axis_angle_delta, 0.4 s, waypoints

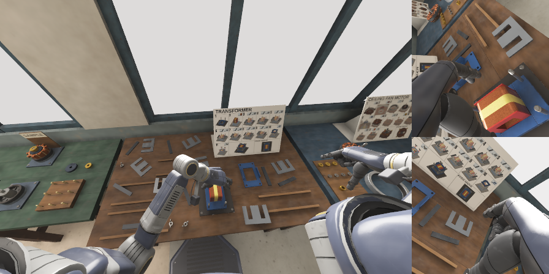R 284 -485 1101, 0 0 -100, 100 8 0, 72, tips 15 -12 123, 15 105 124, 6 43 74, -10 40 66, -21 39 60. L 338 -80 919, 9 0 -100, 5 100 0, 96, tips 15 12 123, 24 -106 124, 6 -106 126, -10 -40 69, -22 -39 62. Base. Camera 109 -10 1540, 65 -7 -76, -10 -99 0

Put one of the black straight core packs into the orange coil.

right position: 0.0 0.0 0.0; rotation: -0.12 -0.13 -0.98 0.5; gripper: 7.1; thumb: 0.0 0.0 0.0; index: 0.0 0.0 0.0; middle: 0.0 0.0 0.1; ring: 0.0 0.0 0.1; little: 0.1 0.0 0.0
left position: -0.7 3.3 0.9; rotation: -0.07 0.16 0.98 9.0; gripper: 6.6; thumb: 0.0 -2.1 0.1; index: 0.0 1.9 0.1; middle: 0.0 1.9 -0.1; ring: 0.0 0.0 -0.2; little: 0.0 0.0 -0.2
base: 0.0 0.0 0.0
